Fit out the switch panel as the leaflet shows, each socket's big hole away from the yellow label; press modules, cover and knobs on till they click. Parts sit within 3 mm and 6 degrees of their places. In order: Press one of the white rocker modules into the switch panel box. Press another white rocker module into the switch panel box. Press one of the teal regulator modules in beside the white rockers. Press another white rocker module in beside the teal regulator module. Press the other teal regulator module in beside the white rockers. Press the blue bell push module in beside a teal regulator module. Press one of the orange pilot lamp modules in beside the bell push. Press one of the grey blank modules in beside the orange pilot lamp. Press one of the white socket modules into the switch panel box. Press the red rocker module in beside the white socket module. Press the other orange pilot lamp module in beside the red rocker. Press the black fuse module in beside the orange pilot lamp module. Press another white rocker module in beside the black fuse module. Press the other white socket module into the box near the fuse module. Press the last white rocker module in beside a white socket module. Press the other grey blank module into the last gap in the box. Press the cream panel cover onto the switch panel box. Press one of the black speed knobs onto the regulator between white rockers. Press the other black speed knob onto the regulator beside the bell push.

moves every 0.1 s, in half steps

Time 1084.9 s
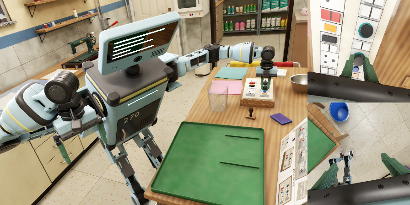C529 R431609384500600501422500437110e363590392 L641674561498600499591501459024e570616588

L500514500
L500518502
L500520502500500502500
L500510502
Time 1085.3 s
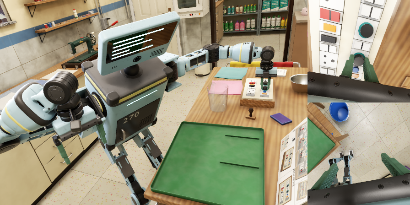C529 R430609384500600501422500437110e363590392 L641675561499600498591500459024e570616588

L500502502
L500500502
hold
hold
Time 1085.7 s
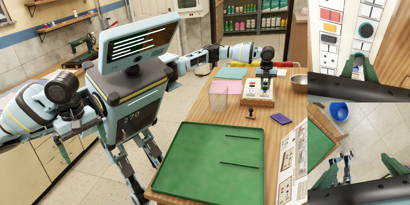C529 R431609384500600501422500437110e363590392 L641675561499600498591500459024e570616588

L500500502500500502515
L500500502500500502513
hold
L500498498502500500500
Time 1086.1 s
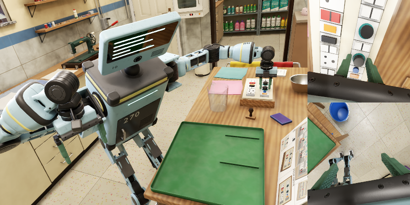C529 R431609384500600501422500437110e363590392 L641675561498600498591501459037e570616588

L500486498
L500464498
L500440500
L500418502
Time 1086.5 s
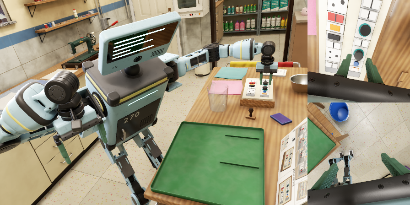C529 R431609384500600501422500437110e363590392 L641665561498600499591501459037e570616588

L506406512500500500540
L513402525500500500540
L520424543500500500537
L528464561
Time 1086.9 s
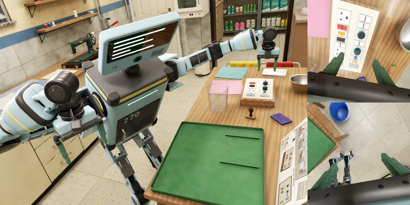C529 R431609384500600501422500437110e363590393 L644647568499600498591500459079e572613584

L529494567
L526502555502500500500e513488475
L518502539e511488478
L511500524e507492484
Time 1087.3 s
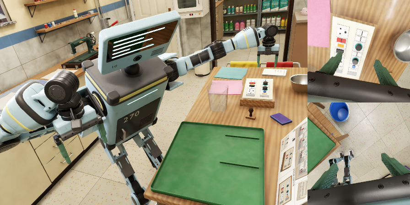C529 R431609384500600501422500437110e363589393 L649647578498600498591501459081e575611579

L506502512e500494490
L502500504
L500500502
hold
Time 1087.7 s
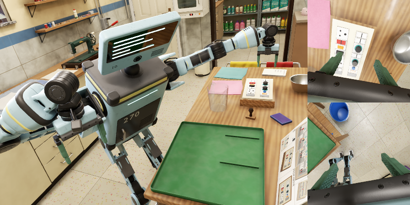C529 R431609384500600501422500437110e363590393 L649647579499600498591501459081e575610579

hold
hold
hold
hold
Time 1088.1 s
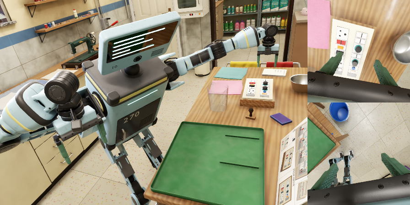C529 R431609384500600501422500437110e363589393 L649647579499600499591501459081e575610579

hold
hold
hold
hold
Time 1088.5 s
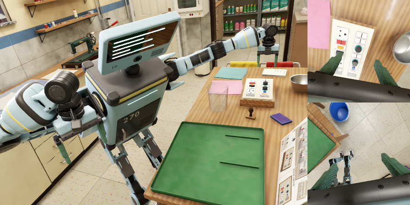C529 R431609384500600501422500437110e363589393 L649647579499600499591501459081e575610579

done
